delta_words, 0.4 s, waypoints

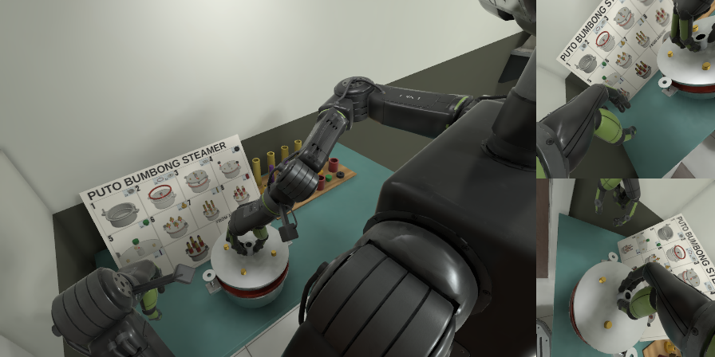R -72 512 392, -2 100 5, -100 -2 3, 13, tips 15 33 123, 23 59 125, 6 64 125, -11 43 56, -22 42 51. L -245 499 263, 0 100 0, 35 0 -94, 36, tips 15 -21 124, 24 -72 125, 7 -72 125, -10 -40 66, -21 -39 60. Base. Camera 1470, -4 62 78, 100 6 0

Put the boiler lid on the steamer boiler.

R down 3 tipaway 0 close 13t500520492i498493498m500484492r500500500l501499501 L right 0 close 1t500500500m500500500r500500500l500500500 B500500500
